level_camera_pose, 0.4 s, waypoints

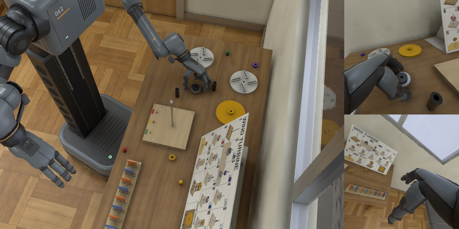R -347 915 371, 0 100 0, 84 0 -55, 96, tips 17 -13 122, 29 106 123, 6 107 125, -18 107 121. L 74 1315 883, -5 88 -47, -99 2 16, 65, tips 17 -6 124, 27 -88 125, 6 -88 124, -13 -40 67. Base. Camera 1337, -2 87 49, 100 2 0
R413729343500600500584500445096t500500500i500500500m500500500r500500500 L518829471495588453401502516065t500500500i500500500m500500500r500500500 B500500500

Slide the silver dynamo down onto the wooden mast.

L518829471495588453401502516056t500495500i500504500m500505500
